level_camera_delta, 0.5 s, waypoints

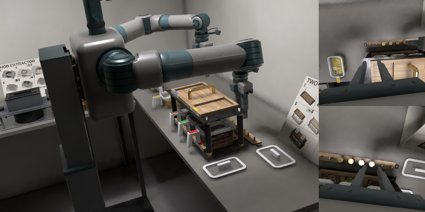R 294 719 1490, 0 100 0, 32 0 -95, 42. L 157 573 1704, 0 100 0, 39 1 -92, 41. Base. Camera 820, -5 39 92, 99 12 0

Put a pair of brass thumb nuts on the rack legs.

R500566500 L500500500 B500500500
